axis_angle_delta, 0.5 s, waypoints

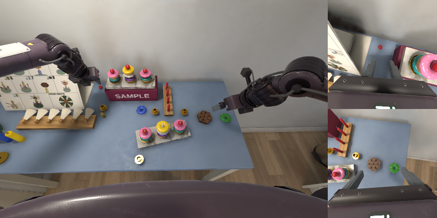R 457 -282 154, 41 10 -91, 22 -97 0, 110. L 644 332 121, 42 6 -91, 15 -99 0, 38. Base. Head -2 56. Camera 127 -3 637, 55 -2 -83, -4 -100 0

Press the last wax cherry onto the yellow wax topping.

right position: 0.0 0.0 0.0
left position: 3.0 0.2 -1.0; rotation: 0.15 -0.99 0.06 0.3
base: 0.0 0.0 0.0
